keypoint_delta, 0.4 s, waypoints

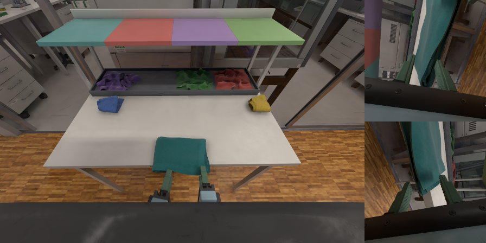R 79 528 155, 0 30 95, -1 -95 30, 55. L -47 506 141, 18 17 97, 0 98 -17, 40. Base. Head 0 52. Camera 1338, 0 78 62, 100 0 0

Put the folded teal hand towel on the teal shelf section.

R501494502499497500501506498 L500500500500500500500500500 E500500
